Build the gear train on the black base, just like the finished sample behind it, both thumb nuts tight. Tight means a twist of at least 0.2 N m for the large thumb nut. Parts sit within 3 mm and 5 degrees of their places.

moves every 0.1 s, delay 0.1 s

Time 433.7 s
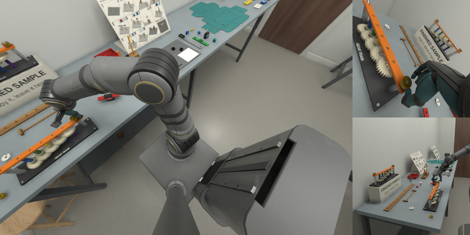C564 R389616307501600500405501532017t510518591i514559592m505536562e488546293

R508500477499496500500t505502500
R517501490500496500500t505503499
R516500507t502502499
R511500519500497500500t500500499
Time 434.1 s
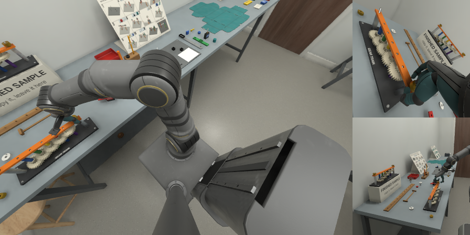C564 R391615306500600500404500526016t515520591i514559591m505536562e491545297

R512500526500497500500t499500500
R515500524
R514500516i500496499
Ri500495499
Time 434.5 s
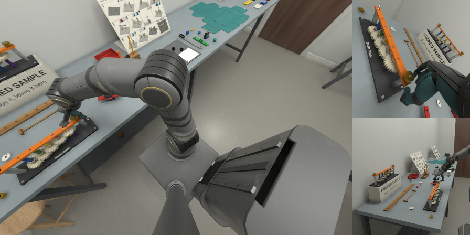C564 R395616312500600500403500523016t514520591i514561592m505536562e494544296

Ri500496500
R501500502i500499500
Ri500501500
hold
R492499503
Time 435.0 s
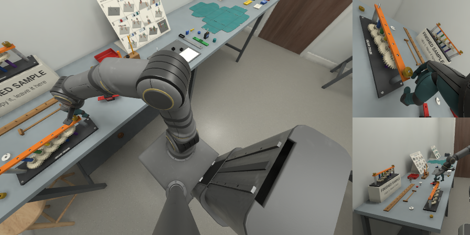C564 R395616309500600500403500525015t514520591i514559591m505536562e494544289

R476499507
R472500503
R481500492
R490500482
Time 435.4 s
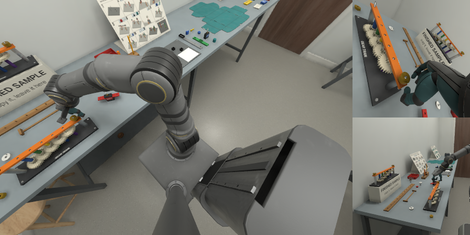C564 R389616310501600500403501525015t514520591i514559591m505536562e489546295

R489499476
R495499475
R510500477t505501499
R518501490
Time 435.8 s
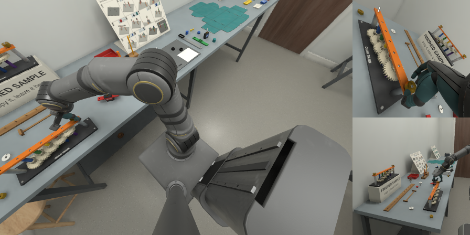C564 R387616303500600500403500525018t513518592i514559591m505536562e487546294

R515500507
R510500520
R511500526t499500500
R507500527
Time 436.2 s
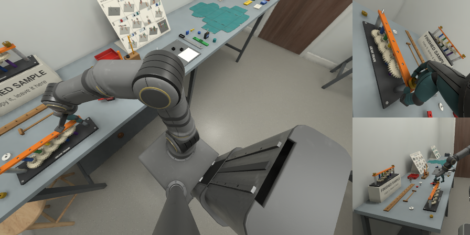C564 R392616310500600500403500523018t515519591i514562592m505536562e492544297

R490500522i499496500
R481500510i500495499e483508522
R484501495i500498500
R491500483
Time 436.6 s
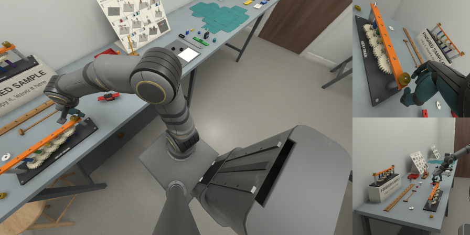C564 R389617309501600500403501525016t514519591i514558591m505536562e489546295

R489499476i500501500
R495499476t502502500
R510499478
R518500491t503504498
